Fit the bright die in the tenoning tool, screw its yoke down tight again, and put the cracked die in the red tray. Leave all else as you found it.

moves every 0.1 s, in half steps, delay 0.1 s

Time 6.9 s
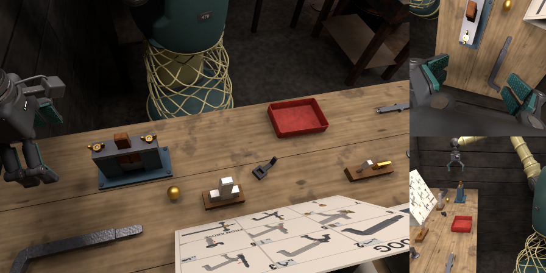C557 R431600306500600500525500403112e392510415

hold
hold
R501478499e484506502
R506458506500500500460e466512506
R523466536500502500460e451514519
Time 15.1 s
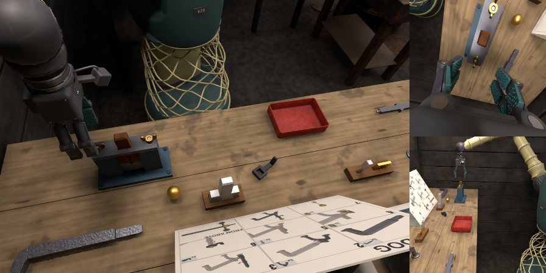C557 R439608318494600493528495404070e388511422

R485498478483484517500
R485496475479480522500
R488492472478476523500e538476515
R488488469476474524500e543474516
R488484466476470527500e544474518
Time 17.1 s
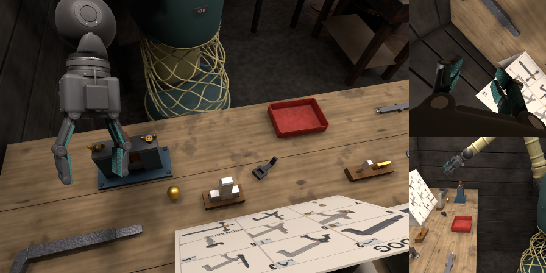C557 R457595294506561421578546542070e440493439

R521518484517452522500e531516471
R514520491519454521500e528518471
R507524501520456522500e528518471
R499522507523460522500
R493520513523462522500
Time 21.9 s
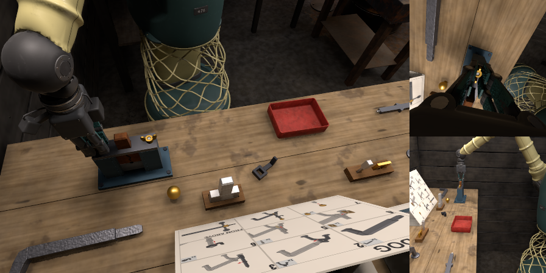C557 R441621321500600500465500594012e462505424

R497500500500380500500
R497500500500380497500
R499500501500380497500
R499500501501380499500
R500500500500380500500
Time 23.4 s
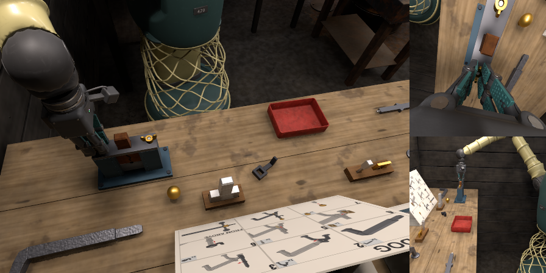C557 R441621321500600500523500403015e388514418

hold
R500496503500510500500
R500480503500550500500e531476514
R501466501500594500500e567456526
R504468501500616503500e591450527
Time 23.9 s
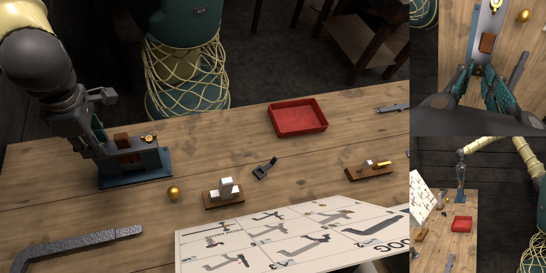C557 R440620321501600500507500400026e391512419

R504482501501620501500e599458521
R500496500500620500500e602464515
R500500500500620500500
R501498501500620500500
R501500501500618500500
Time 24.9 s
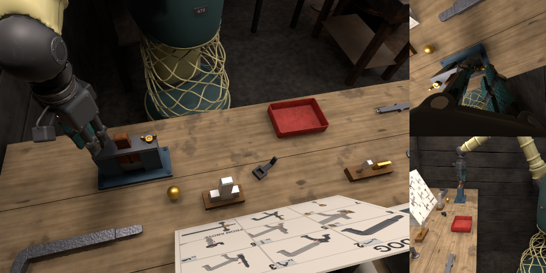C557 R441616321501600500424501564026e452501427

R503532500501610501500
R501524499500570500500
R499508501499526501474
hold
R500500500500498500500
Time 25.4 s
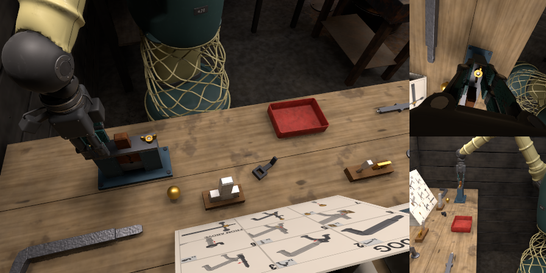C557 R441621321500600500479500598013e466506424

hold
R501500501500490500500
R500500500500450500500
R500502500500406500500
R500502500501384499500
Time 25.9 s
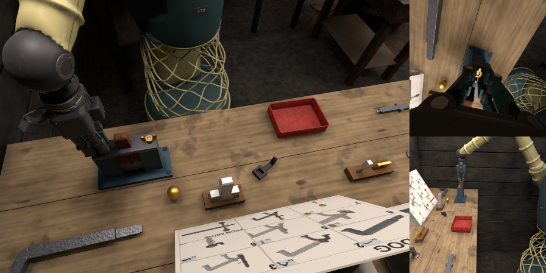C557 R441621321499600500455500589012e458503425

R500500500501380499500
R500500500501380499500
R500500500500380497500
R500500500500380497500
R500502500500380497500
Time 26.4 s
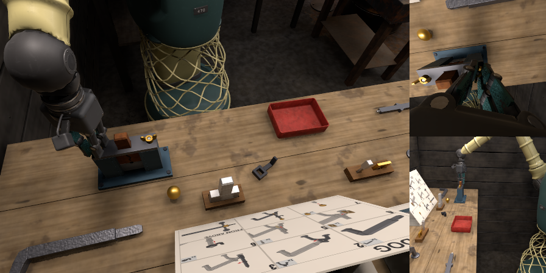C557 R441621321499600500400499509012e435501424

R500502500501380499500
R500502500501382499500
R500502500501382499500e384536485
R500502500501380499500
R500502500501380499500
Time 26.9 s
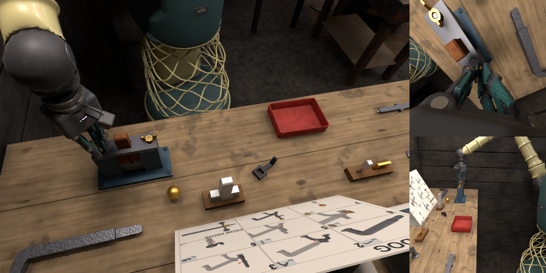C557 R441621321499600500449499414012e406506421

R500502500500388497500
R500500500500430497500
hold
hold
hold
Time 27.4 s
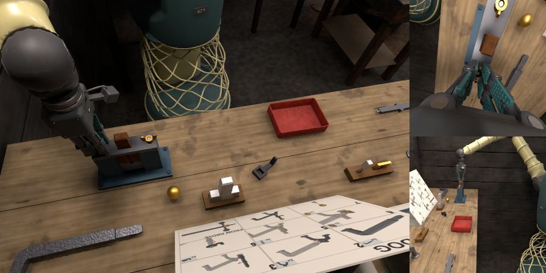C557 R441621321500600500522500403012e388514418

R500500500500500500515
R500500500500500500514
R500500500
hold
R501490501500528500500
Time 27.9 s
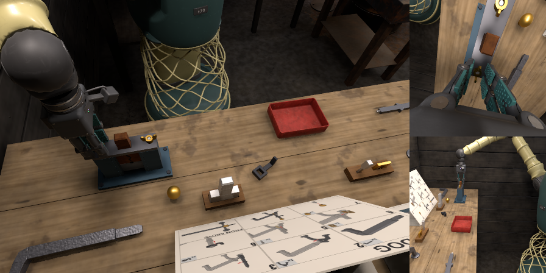C557 R441621321500600500523500403026e388515418

R501474501500576500500
R501466501500608500500
R503474503500618500500
R501490501500620500500
R500498497501620501500
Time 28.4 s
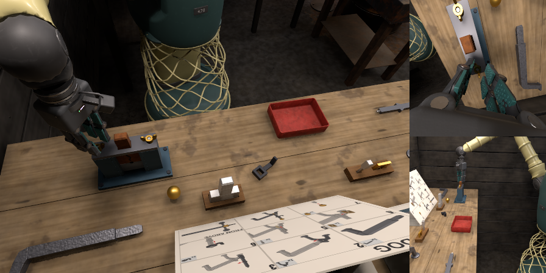C557 R441616321500600500454500411026e403506423

R500498500501618501500e601478508
R501498501500618500500
R500500503500620500500
R501500501500620500500
R501502501500618503500
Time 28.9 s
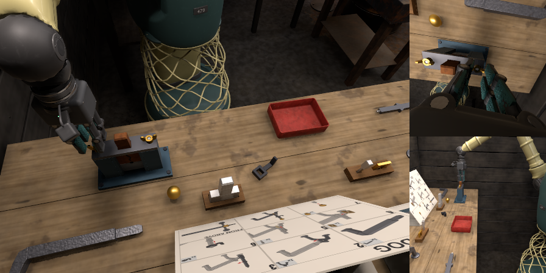C557 R441616321501600500400501503026e431500426

R500504500501618501500
R500514500500618500500
R500530500500618500500
R500530500500592500500
R501514499499544501500
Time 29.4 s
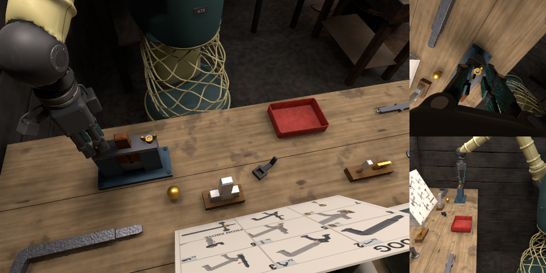C557 R441619321500600500459500591026e460504425

R499502499499510501474
R499498501500500500500
hold
hold
R500500500500472500500
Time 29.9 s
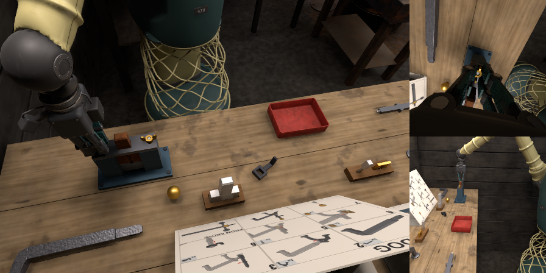C557 R441621321500600500478500598012e465506424

R500500500500424500500
R500500500500392500500
R500500500500382500500
R500500500501378499500
R500500500500380497500
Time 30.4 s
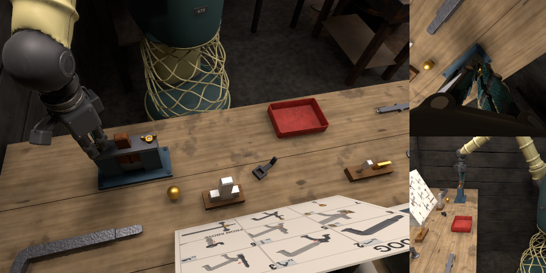C557 R441621321499600500421499561012e449502425

R500500500500380497500
R500500500500380497500
R500500500501382499500
R500500500501382499500
R500500500500380497500
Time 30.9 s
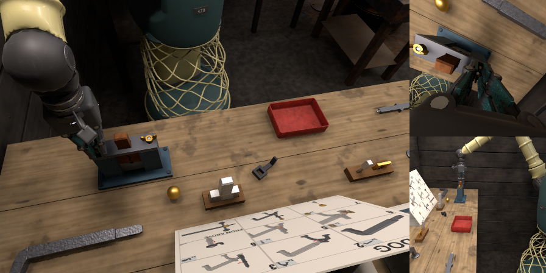C557 R441621321499600500411499454012e420502423

R500500500500382497500
R500502500501382499500e391544484
R500502500501380499500
R500500500500408497500
R500500500500456497500
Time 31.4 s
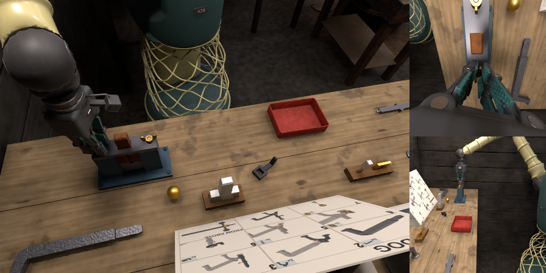C557 R441621321499600500502500400012e392512419

R500502500500488500514
hold
hold
hold
R501488501500528500500
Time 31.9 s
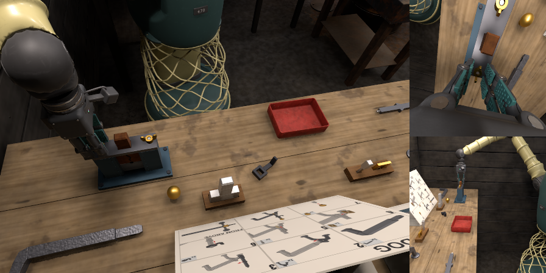C557 R441621321500600500523500403026e388515418

R500470500500576500500
R501464501500608500500
R503476503500618500500
R501490501500620500500
R500498500500620500500
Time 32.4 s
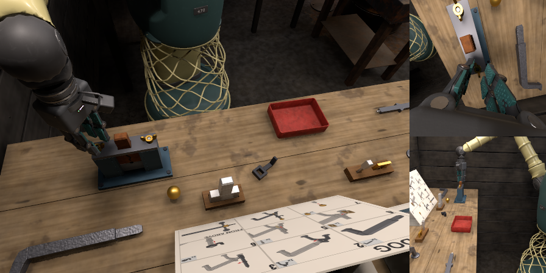C557 R441615321500600500454500411026e403506423

R500498500500620500500
R501498501501618501500e603484508
R501500501501618501500
R500502500501618501500
R501502501499620501500
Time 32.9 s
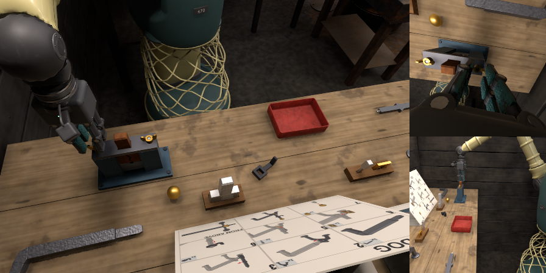C557 R441615321501600500401501514026e437500426

R501504501499620501500
R501514501500618500500
R503530500500618500500
R503530500500592500500
R501514501500544500500
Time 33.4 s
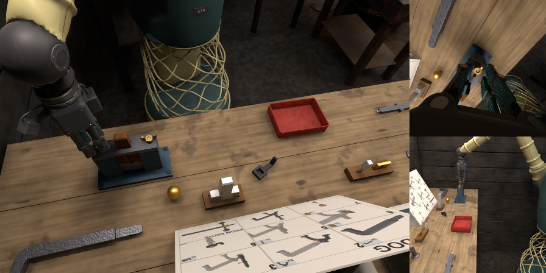C557 R441620321500600500468500595026e464505425

R499502501500512500474
hold
hold
hold
R500500500500472500500
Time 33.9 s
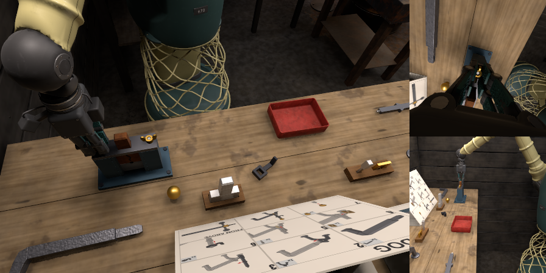C557 R441621321500600500479500598012e465506425

R501500501500424500500
R500500500500390500500
R500500500501380499500
R500500500501380499500
R500500500500380497500
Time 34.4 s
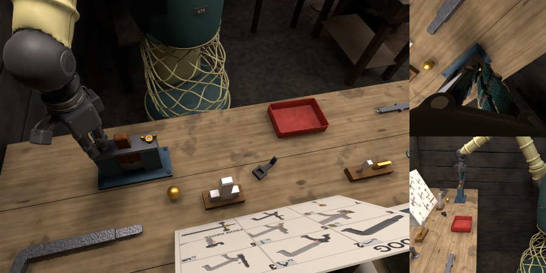C557 R441621321499600500421499561012e449502425

R500500500500380497500
R500500500501380499500
R500500500501380499500
R500500500500380497500
R500500500500380497500
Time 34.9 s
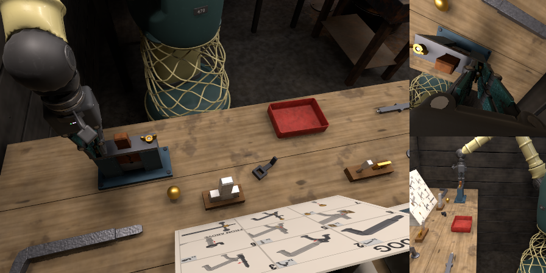C557 R441621321499600500411499455012e420502423

R500498500501382499500e388538484
R500498500501382499500
R500500500500382497500
R500498500500408497500
R500500500501454499500
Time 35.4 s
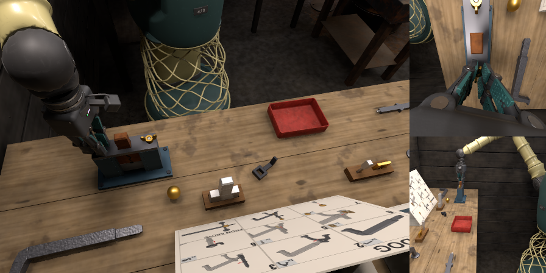C557 R441621321499600500502500400012e392512419

hold
hold
R500500500500502500515
R500500500500502500514
R501498501
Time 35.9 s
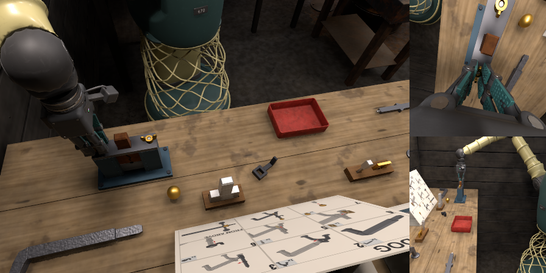C557 R441621321500600500522500403026e387515418

hold
R501496501500508500500
R500482503500550500500
R500468503500594500500
R503468503499616501500
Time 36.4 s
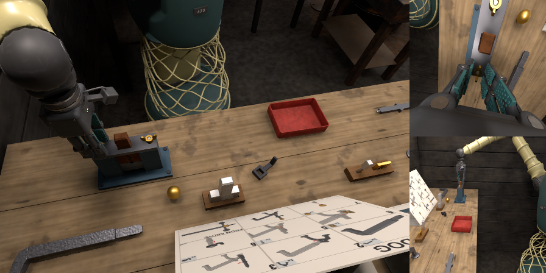C557 R440620321500600501507501400026e390512419

R503482500499620501500
R500496500500620500500e596466515
R500502500500618500500
R500500500500618500500
R503498500500620500500
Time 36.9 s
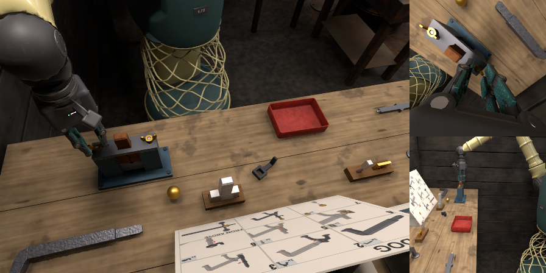C557 R441616321500600500409500459026e422500426

R501498501501620501500
R500500500501618501500
R500504500500618500500
R499508501500620500500
R499522501500618500500
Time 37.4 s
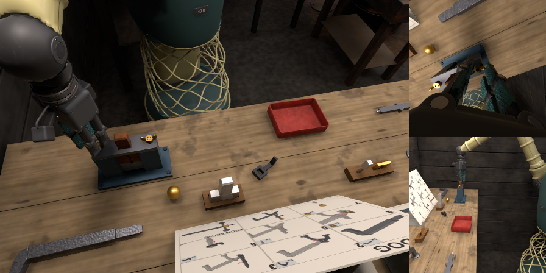C557 R441616321500600500424500565026e452501427

R500532500500610500500
R501524499500568500500
R500508500499524501474
hold
hold
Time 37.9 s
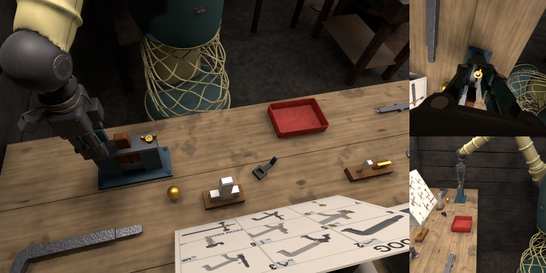C557 R440621321500600499478501598014e465506425

hold
R499498501500492500500
R499498501500450500500
R499498501501404501500
R499498501501384499500
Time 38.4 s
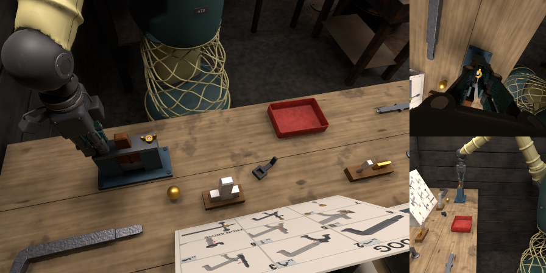C557 R441621321500600499455500589012e457503425

R499498501501380499500
R499498501501378499500
R499498501501378499500
R499498501501380499500
R499498501501380499500
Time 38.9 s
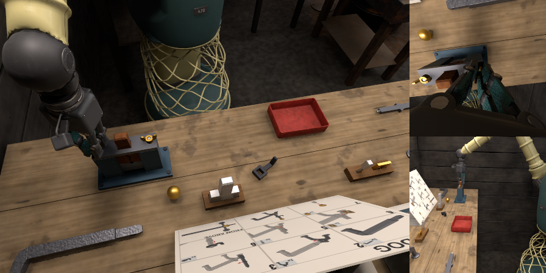C557 R441621321500600500400500509012e434501424

R499498501501380499500
R499498501501380499500e381526488
R499498501500380497500
R499498501500380497500
R499498501501380499500
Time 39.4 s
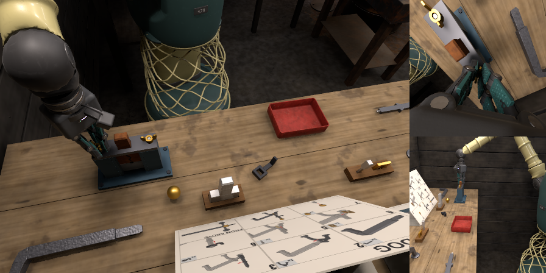C557 R441621321500600500448500414012e405506421

R499498501500388500500
R499498501499428499500
R499498501500474497514
hold
R500498500
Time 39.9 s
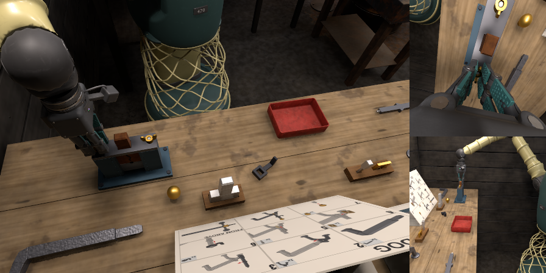C557 R441621321500600500523500403022e387515418

hold
R501498501500510500500
R501482501500550500500
R500466503501594501500
R503468503500616503500e588452527
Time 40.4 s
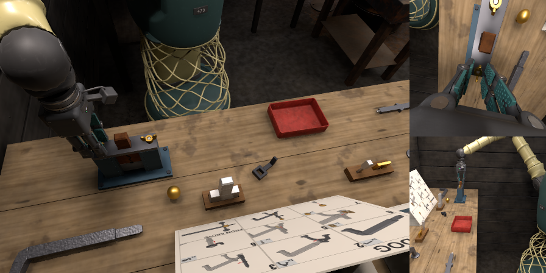C557 R440618321501600500497500400026e395509421

R503484500499620501500e594458521
R499496499500620500500
R500498500500618500500
R503498503500618500500
R501498501500618500500
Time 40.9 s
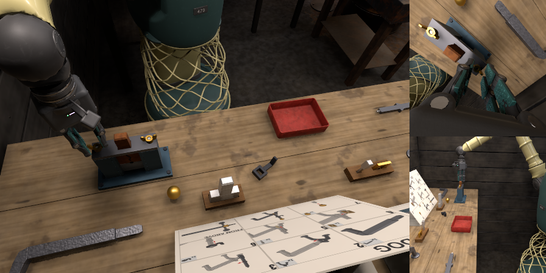C557 R441615321500600500409500459026e421500426

R500500500500620500500
R500500500501620501500
R501502501501618501500
R500508500500618500500
R500524500500618500500
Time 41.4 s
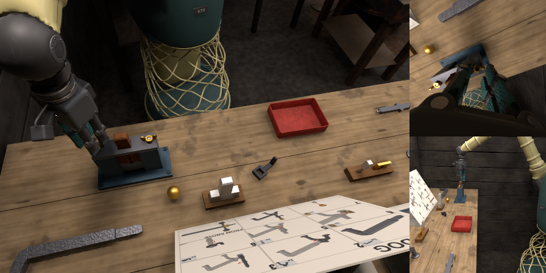C557 R441616321500600500423500564026e451501427

R500534500500612500500
R503524500499568501500
R500506500499524501474
R499498501500504500500
hold
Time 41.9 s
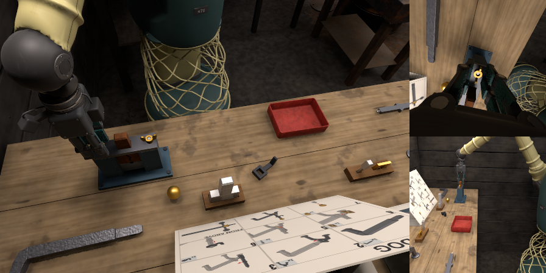C557 R440620321500600499478501598023e465505425

R501500501
R499500501500490500500
R499500501500450500500
R500500500500404500500
R499500501500384500500
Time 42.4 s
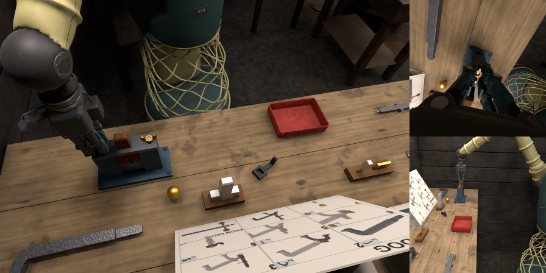C557 R441621321500600500464500593012e461504425

R499500501500380500500
R500500500500378500500
R500500500501380499500
R500500500501380499500
R500500500501380499500
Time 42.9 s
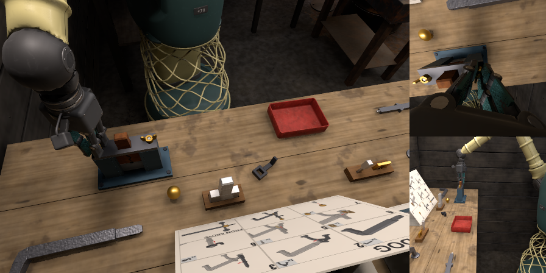C557 R441621321499600500400499509012e434501424

R499500501501380499500
R499500501501382499500e382528489
R499500501500380497500
R499500501500382497500
R500500500501382499500
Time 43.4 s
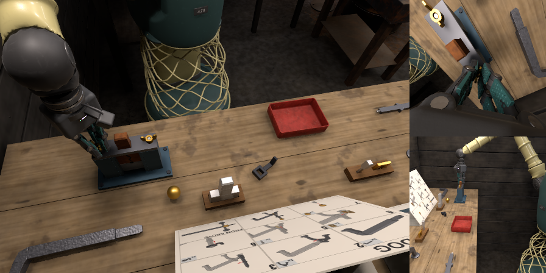C557 R441620321499600500449500414012e404506421

R500500500501390499500
R500500500500430497500
R500500500499474499500
hold
hold
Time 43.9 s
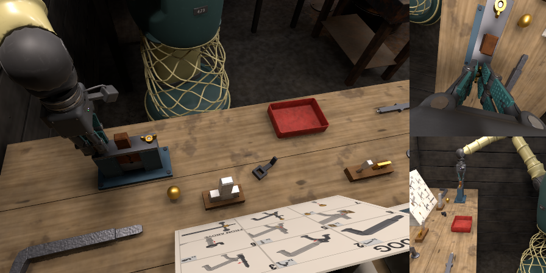C557 R441620321500600500523500403012e387515418

R500500500500502500514
hold
hold
hold
R501496501500508500500
